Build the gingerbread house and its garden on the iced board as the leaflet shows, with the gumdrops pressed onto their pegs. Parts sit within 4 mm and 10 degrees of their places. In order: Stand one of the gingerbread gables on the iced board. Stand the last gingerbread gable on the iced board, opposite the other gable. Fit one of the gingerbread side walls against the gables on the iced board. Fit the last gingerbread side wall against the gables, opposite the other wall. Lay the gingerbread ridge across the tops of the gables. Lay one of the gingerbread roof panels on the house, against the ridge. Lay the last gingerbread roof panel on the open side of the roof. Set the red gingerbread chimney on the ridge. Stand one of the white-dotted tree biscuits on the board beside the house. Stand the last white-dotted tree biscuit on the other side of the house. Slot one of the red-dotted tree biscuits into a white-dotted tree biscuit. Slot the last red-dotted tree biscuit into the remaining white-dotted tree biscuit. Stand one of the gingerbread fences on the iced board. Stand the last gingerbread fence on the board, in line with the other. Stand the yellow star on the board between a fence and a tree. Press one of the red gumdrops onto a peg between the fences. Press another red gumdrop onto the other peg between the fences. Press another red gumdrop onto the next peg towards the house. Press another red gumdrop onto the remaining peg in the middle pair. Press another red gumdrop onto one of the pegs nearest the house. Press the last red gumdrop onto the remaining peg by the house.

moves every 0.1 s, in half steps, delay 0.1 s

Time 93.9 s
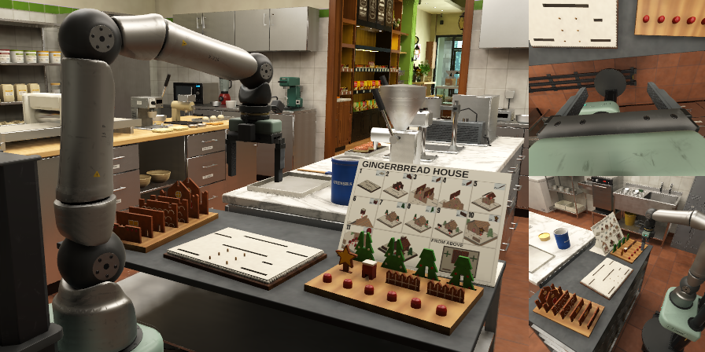C511 R496557532500600500585500448110e427486474

hold
R500496500
R500484500e500484500
R500468500e500466500
R500456500e500458500
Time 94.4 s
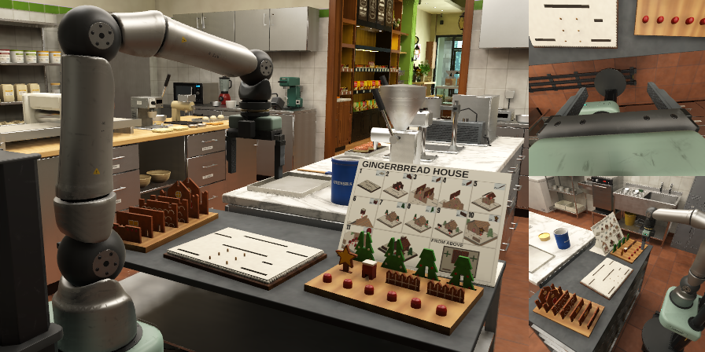C511 R496554532500600500585500448110e427484474

R500452500e500460500
R500452500e500460500
R500458500e500460500
R500462500e500460500
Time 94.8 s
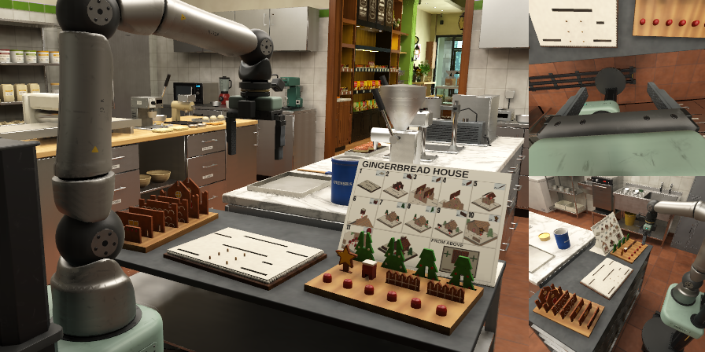C511 R496543532500600500585500448110e427475474

R500462500e500460500
R500460500e500460500
R500462500e500460500
R500472500e501460501
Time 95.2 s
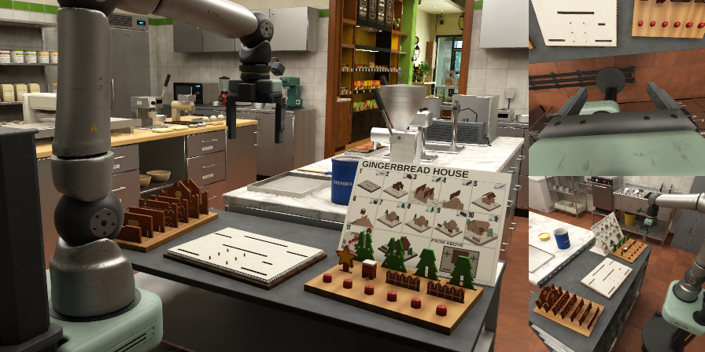C511 R496534532500600500585500448110e427466474

R500488500e501474501
hold
hold
hold
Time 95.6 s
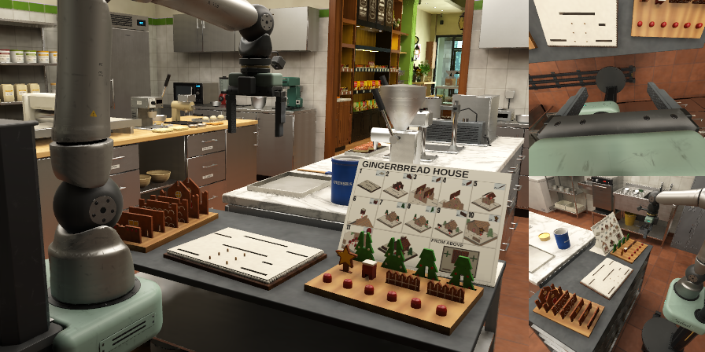C511 R496532532500600500585500448110e427460474

R500498500
hold
B500504500
B500513500
B500525500
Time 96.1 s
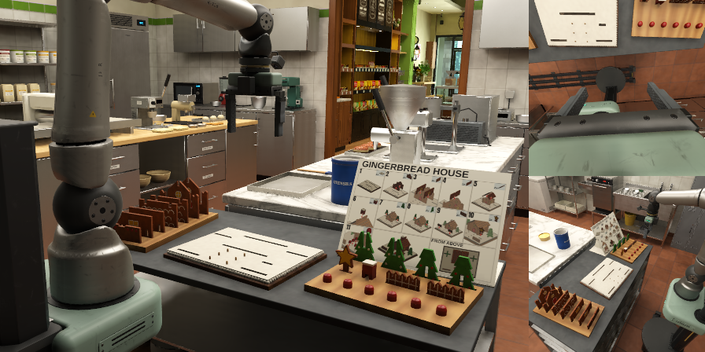C511 R495532532500600500585500448110e427461474

B500536500
B500544500
B500551500
B501558500
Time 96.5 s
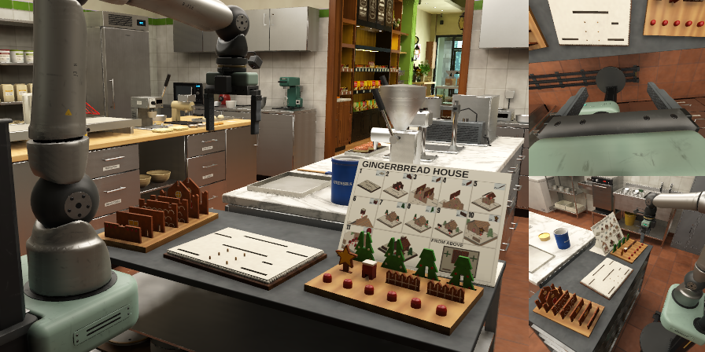C511 R480532541500600500585500448110e414461482

B501562500
B500564501
B500564501
B500563500
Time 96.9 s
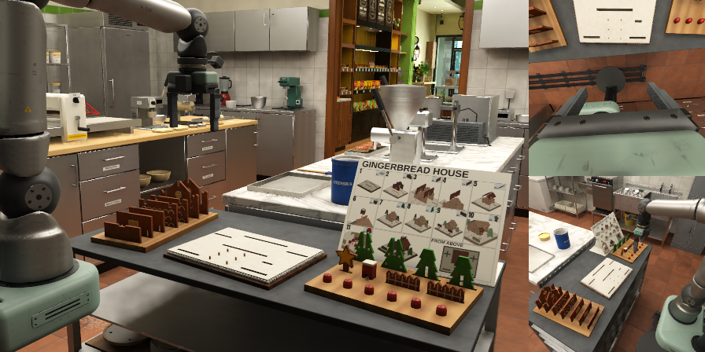C511 R456532556500600500586500448110e391461496

B500560500
B500555500
B501547500
B501539500
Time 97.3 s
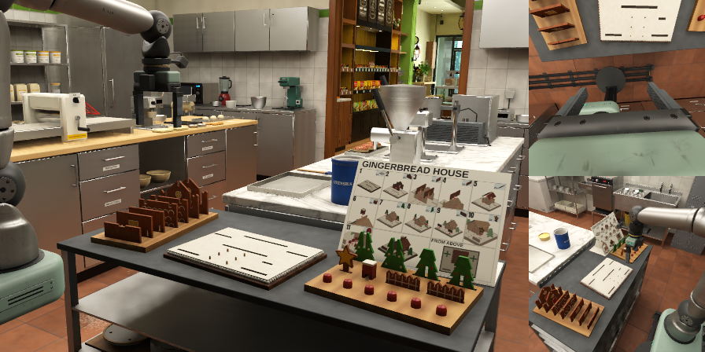C511 R434532570500600500586500448110e368461510

B500530500
B500519500
B500508500
hold
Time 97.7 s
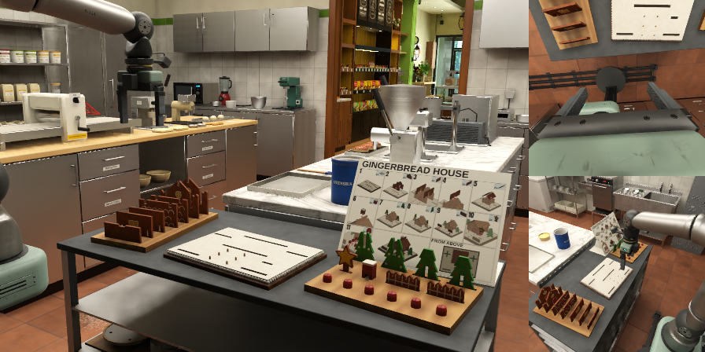C511 R424532576500600500586500448110e356461518

hold
hold
hold
R501504521500492500500
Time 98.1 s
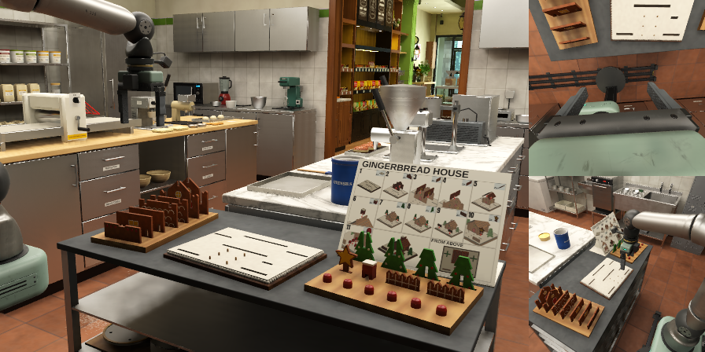C511 R424532576500600500586500448110e356461518

R500508544500484500500
R503514567500476497500
R503516581500468497460
R501520591501464499460
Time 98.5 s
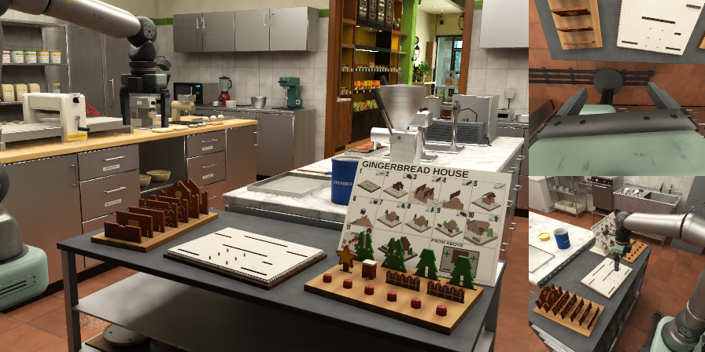C511 R425534587501600500592499461110e360461523

R502524595501464499460
R501524593501464499477
R502526595503464497500
R504528593502464496500
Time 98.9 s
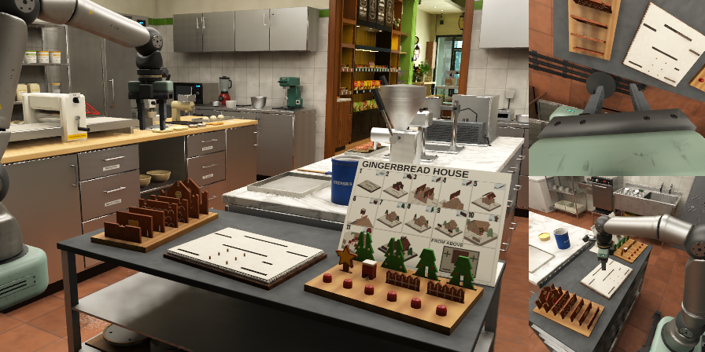C511 R425539608502600501599499489046e369464535

R502530592500464497500
R502534592501464499500
R502536592503462497500
R501538591503462497500
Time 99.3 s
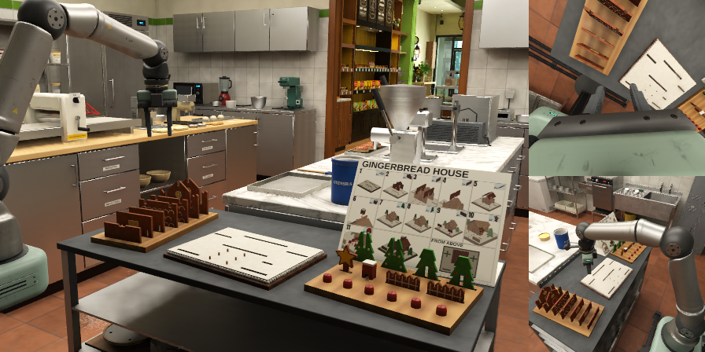C511 R426546629503600502598497517046e378471549

R502540589503464497500
R502544586501464499500
R501548585500464497500
R503552584502464496500
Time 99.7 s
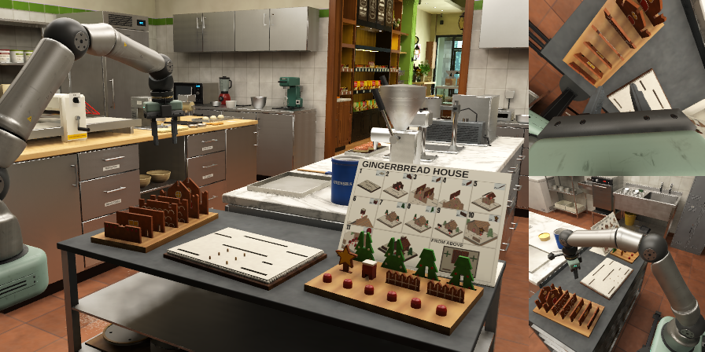C511 R426556649503600503589495544046e385481564

R503554581503464497500
R504556579503464497500
R503558581503464497500
R501560579501464499500
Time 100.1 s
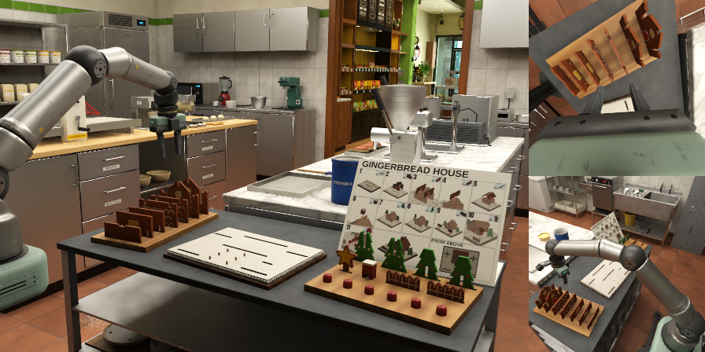C511 R427568667504600505573493568046e390496579

R503560575501464499500
R501560568503466497500
R502556557502470496500
R501544538500478497500
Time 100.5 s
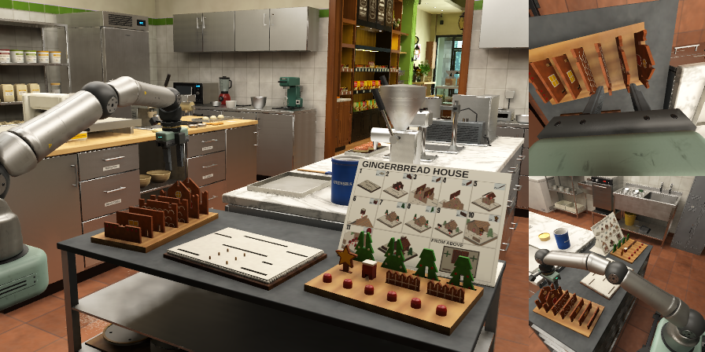C511 R427581683504600507552492585046e392518593

R502532520501486499500
R503514506
R501502501
R501500501500500500500
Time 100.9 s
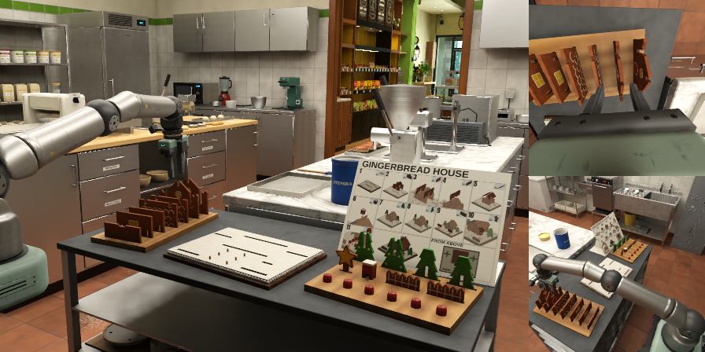C511 R427587687504600508545491589046e391530598

R500500500
R500504500
R501522501
R504542504499500501500
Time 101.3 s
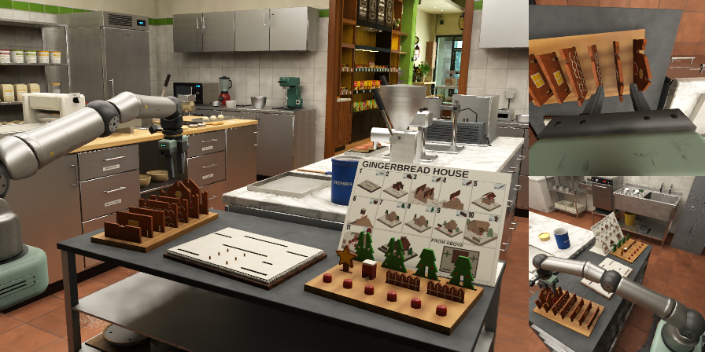C511 R427588687504600508544491589046e391530598

R504552504
R501552504
R500538503
R500528503
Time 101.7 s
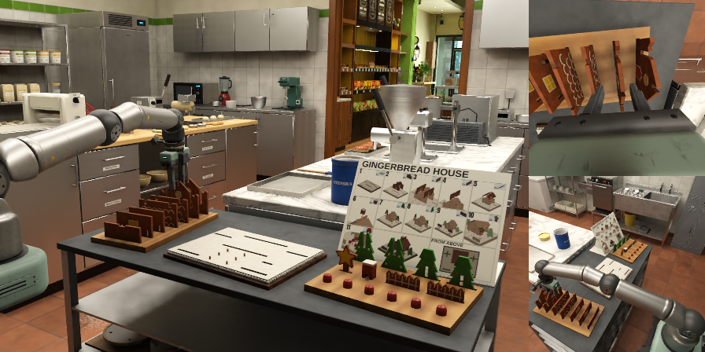C511 R428599688503600507544492589046e392537599

R501514501
hold
R500500500
R500500500500500500460
R500500500500500500460
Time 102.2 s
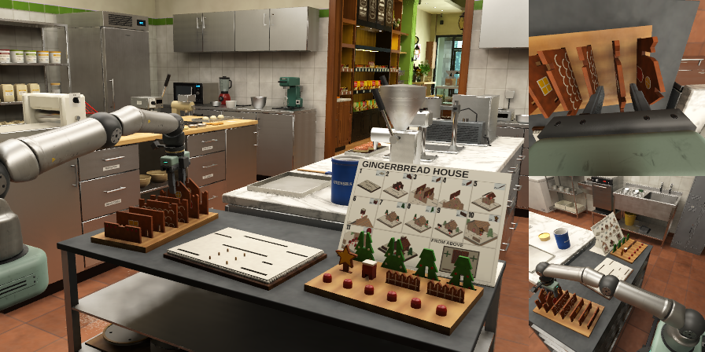C511 R428602688503600507544492589046e392539600

R500500500500500500460
R500500500500500500483
hold
hold
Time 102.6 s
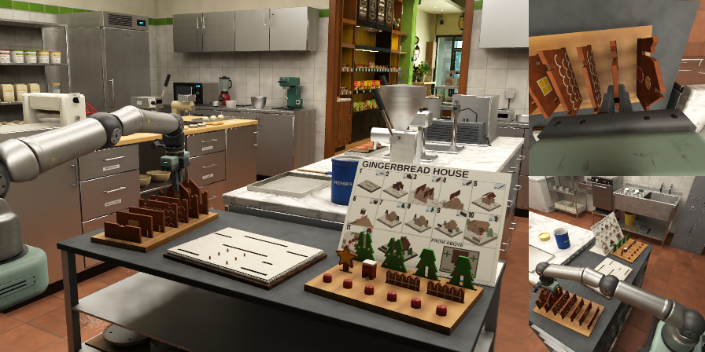C511 R428602688503600507544492589008e392539600

R500496500
R499478499
R502460496
R512456486
R526462475
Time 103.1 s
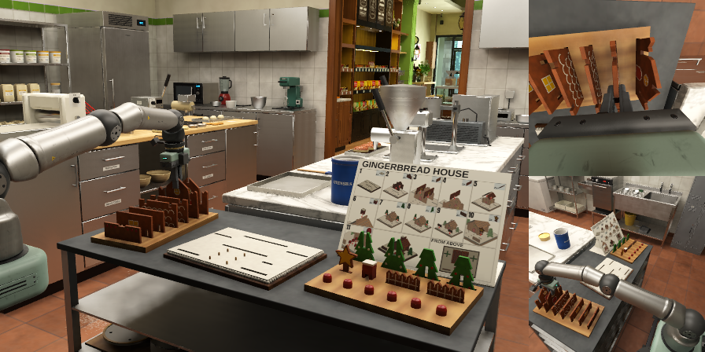C511 R428597687504600507544492589008e392536599

R549458459
R565454443499502499500
R575454436500504497500
R576458435502506496500
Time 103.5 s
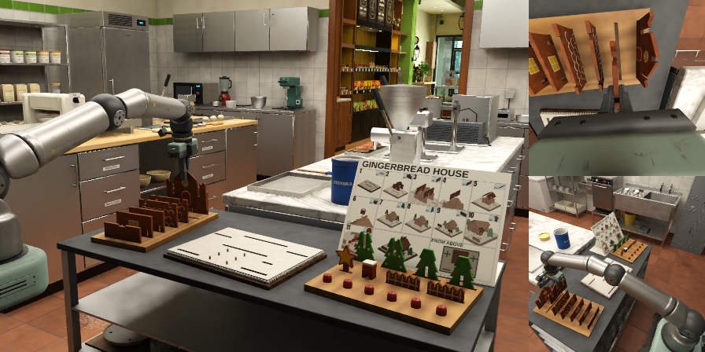C511 R438588679504600507545492589008e398524592

R575460434499506496500
R574462432499506496500
R571466429500506494500
R568470424502506496500
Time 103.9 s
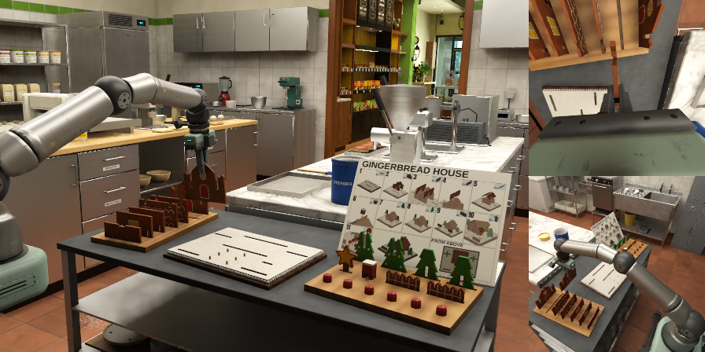C511 R455579664508599507549490587008e404513582

R563476418500506497500
R558484414499504496500
R551488409499504496500
R544494405499506496500
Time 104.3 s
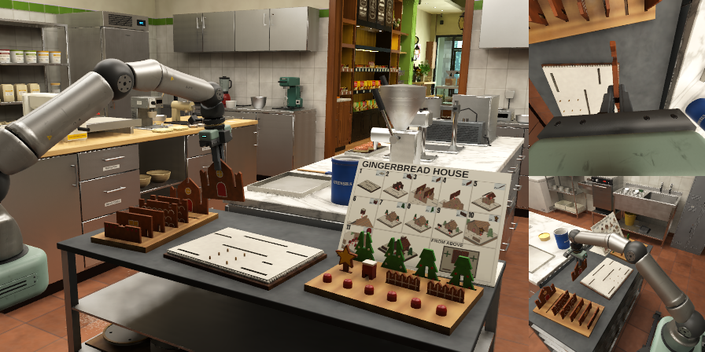C511 R469574646511599507552488585008e409502570

R539500402502506496500
R533506402502506496500
R529512400499506496500
R526518400499506496500
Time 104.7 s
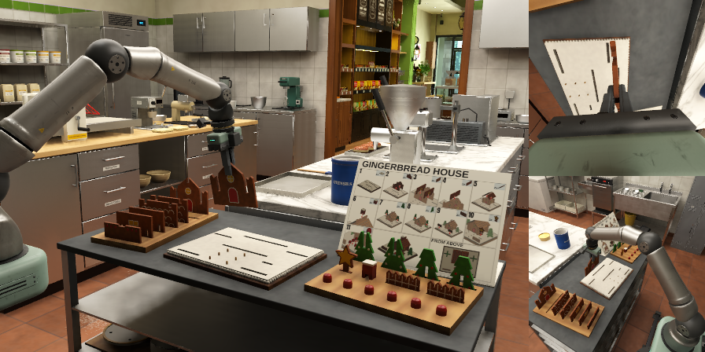C511 R478574624515599507555486582008e409492556

R525526404500504497500
R523534411500504497500
R518544430
R512546449
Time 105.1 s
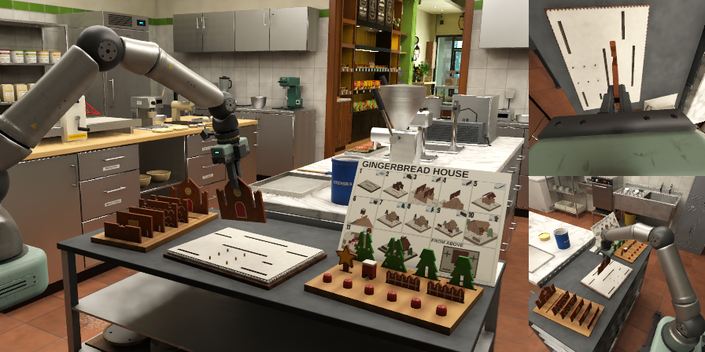C511 R484580602518598506558485580008e409486546

R508542473
R503532489
R500518497
hold
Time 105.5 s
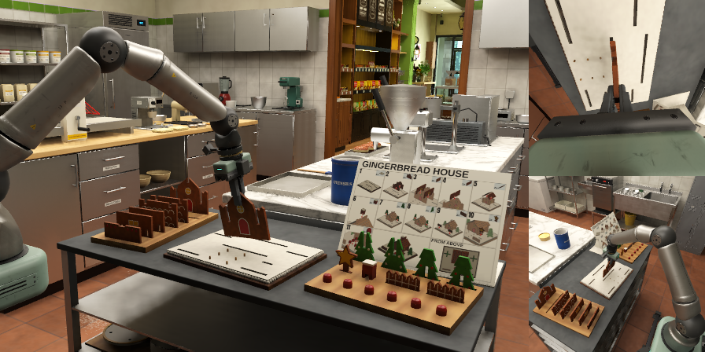C511 R486589595518598506558485580008e412488544

R500500500
hold
R500502500
R500516500
R500530500
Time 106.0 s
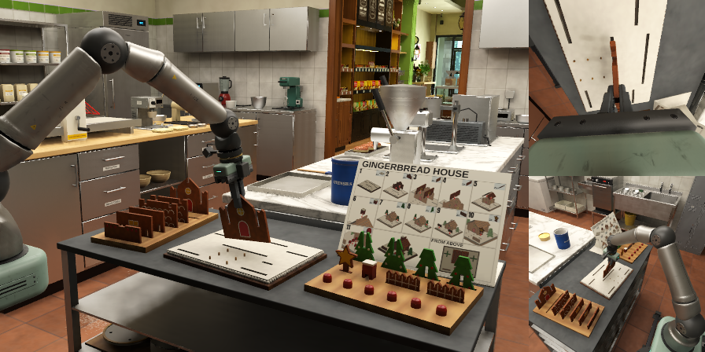C511 R486590595518598506558485580008e412488544

R499526501
R499514501
R496508496
R496504493
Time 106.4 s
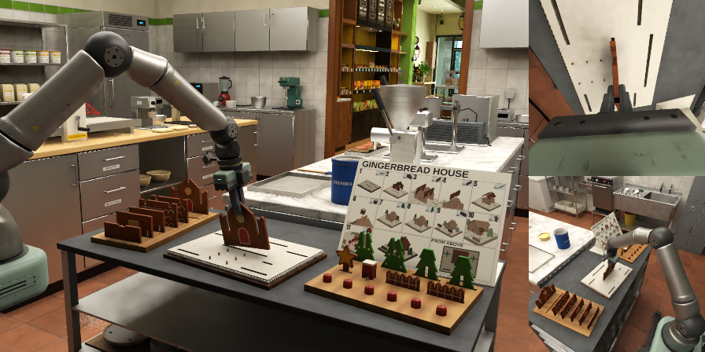C511 R486595595518598506558485580008e414490545

R500502503493502504500
R503506514486502511500
R502510520483502514500
R502510517486502511500
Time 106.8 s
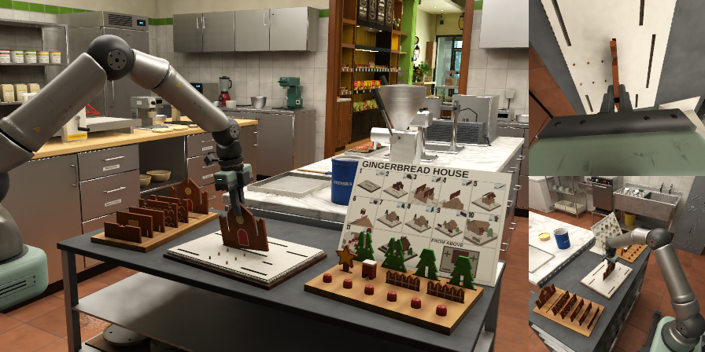C511 R485596596514599501559491580008e415493548

R504510510494500511500
R504510502503500509500
R506508494508500509500
R506508494508500509500
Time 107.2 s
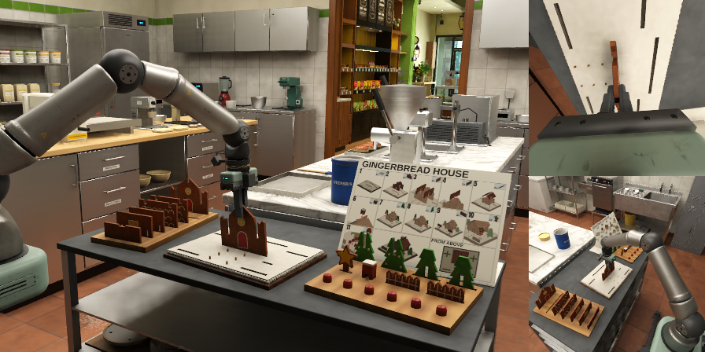C511 R487599598506600495560500580008e419499551

R506506497505500509500
R506504497503500506500
hold
hold
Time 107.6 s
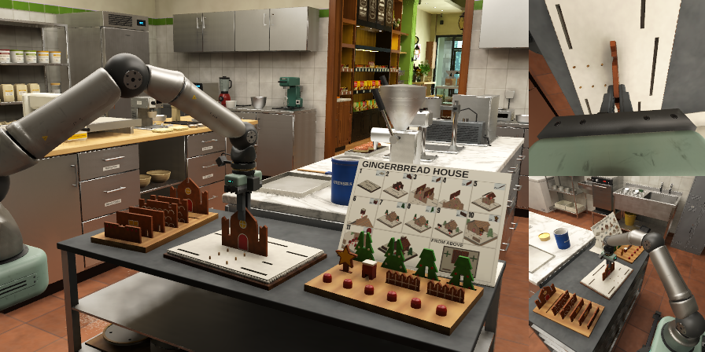C511 R488600597500600500560500580008e423501548

hold
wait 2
R501500499
hold
hold
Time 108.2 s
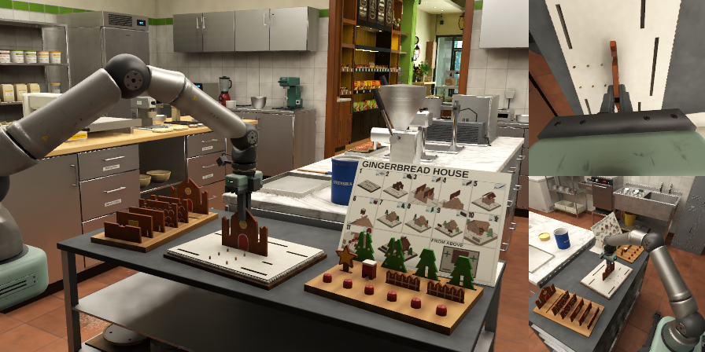C511 R488600597500600500560500580008e423502548

hold
R500500500500500500514
hold
hold
hold
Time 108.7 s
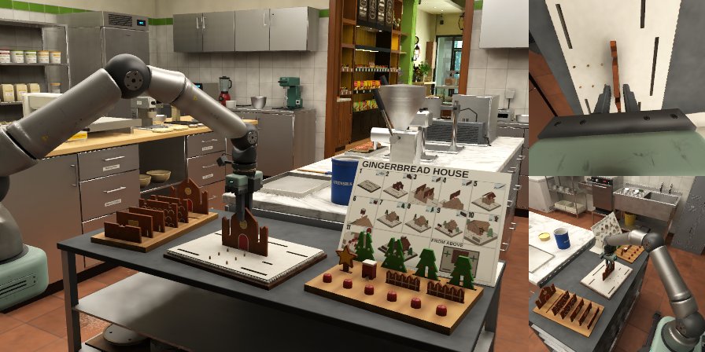C511 R488600597500600500560500580022e423502548

R500496500
R500478500
R500458500
R496450507
R488454520
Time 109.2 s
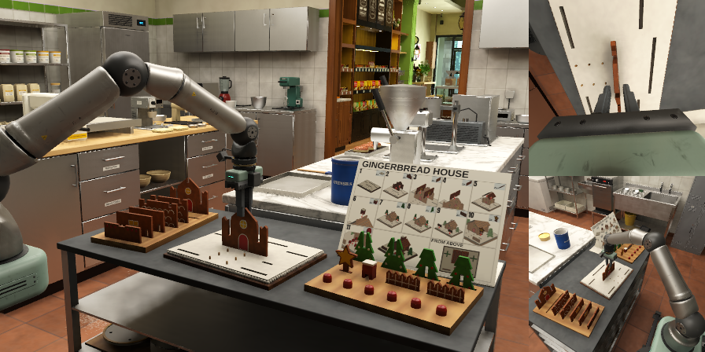C511 R488595597500600500560500580022e422500547

R474462542500500500500
R463468563501498499540
R453476578506496497540
R450484587507496496540
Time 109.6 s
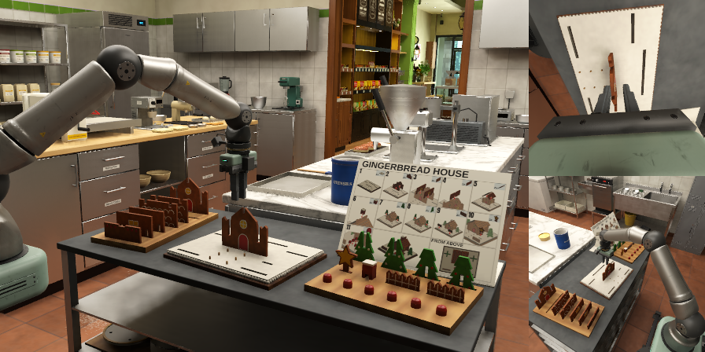C511 R483586606501600501560499580022e418496550

R449490588507494496525
R447494589509494495500
R447498589509494495500
R447498589507494496500
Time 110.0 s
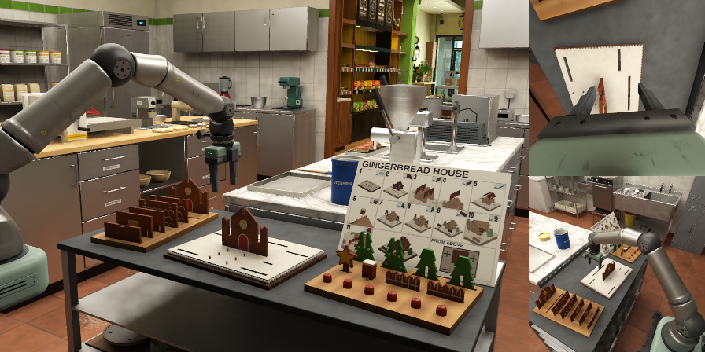C511 R471584626504600507556492582077e412495558

R449500591509494495500
R447502589509494495500
R447500589509494495500
R447500592509494495500
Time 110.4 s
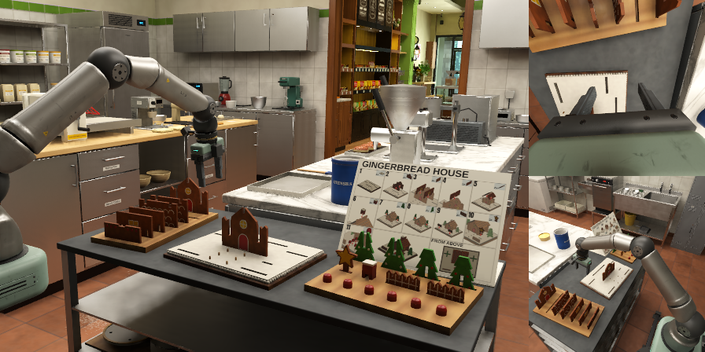C511 R460583646507599513552485584077e407498567

R446500591509494495500
R447500589509494495500
R449500591509494495500
R449500591509496495500
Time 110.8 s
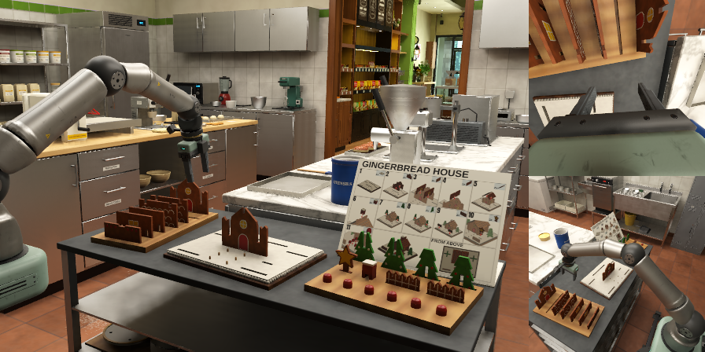C511 R448583666511597520547478585077e402503577

R447504589507496496500
R450508587507494496500
R459514576
R469518560
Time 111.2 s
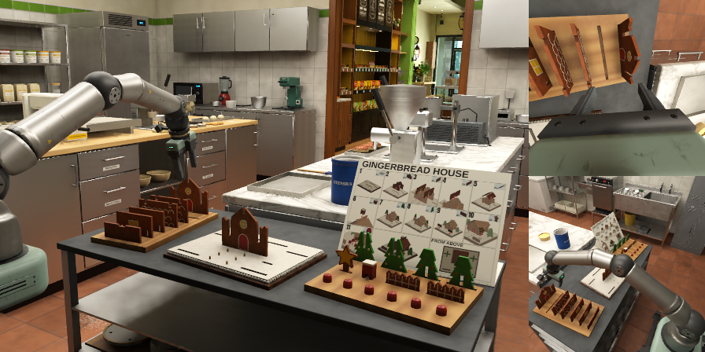C511 R436584686513596525543472586077e395513588

R484518538
R494514517
hold
hold
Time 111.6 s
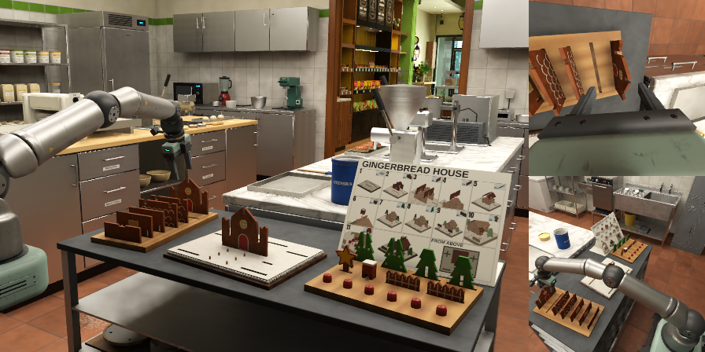C511 R432588695513596526543471586077e392524595

R503522506
R505542511499500501500
R507554516
R505550514
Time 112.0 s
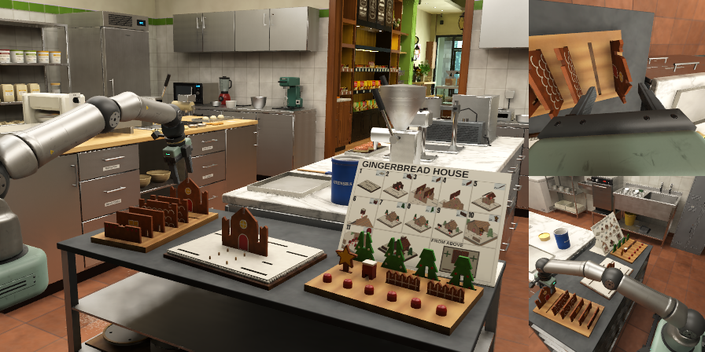C511 R432593696513596525543472586077e392529597

R504540510
R504526507
R503512503
R501504501
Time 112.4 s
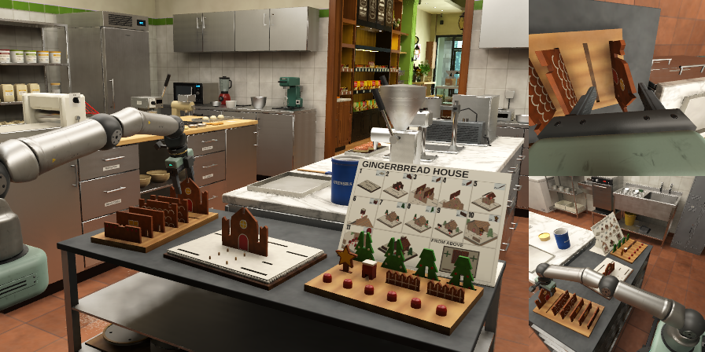C511 R433601699513596525543472586077e392540600

hold
R500500500500500500460
R500498500500500500460
R500498500500500500460
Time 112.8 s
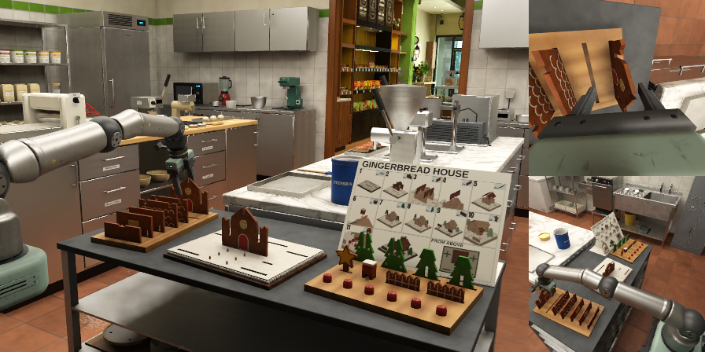C511 R433602699513596525543472586075e392541600

R500502500500500500464
R500500500
hold
R501488501
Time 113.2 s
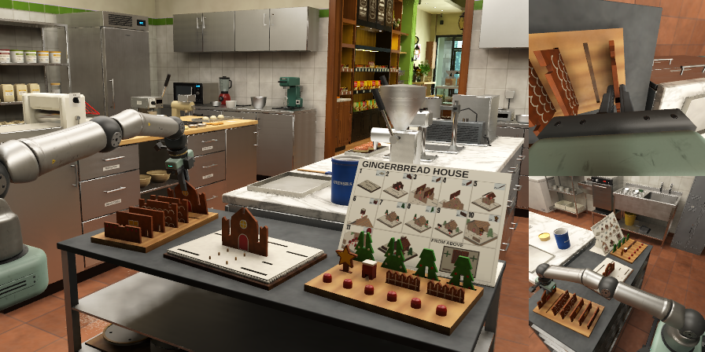C511 R433602698512596525543473586009e392541600

R500468500
R504454493
R512460483
R528478462
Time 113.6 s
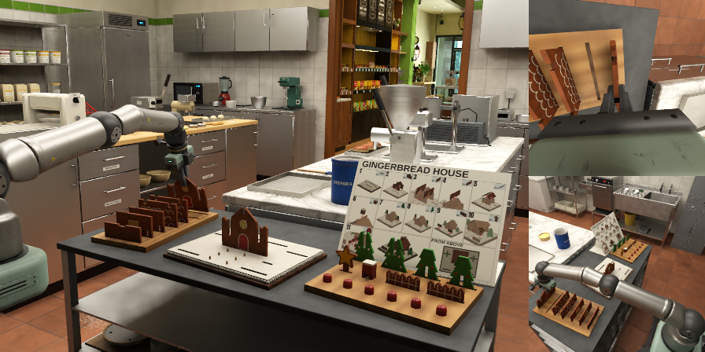C511 R433597697512596525543472586008e392536599

R548480440500502500500
R564480422497504500500
R568488415494506500500
R568490415494506500500
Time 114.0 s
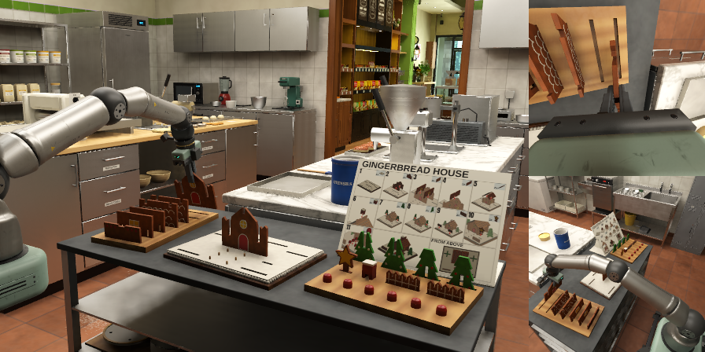C511 R443592685513596524544473585008e399520590

R568490415493506498500
R570492417493508498500
R570492417493508498500
R570490417494506500500
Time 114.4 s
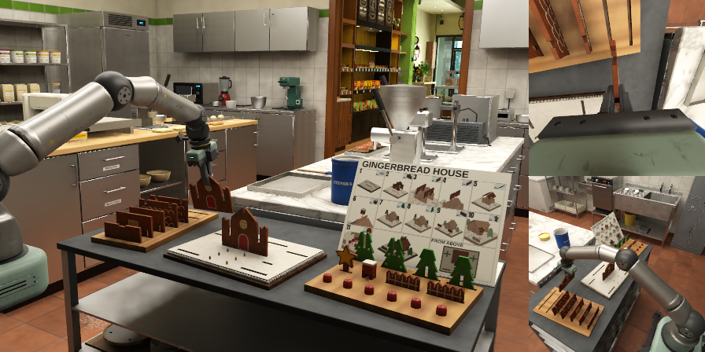C511 R459590666515597519548476584008e406511579

R570490417494506500500
R568492415493506498500
R570490417493508498500
R570492417493508498500
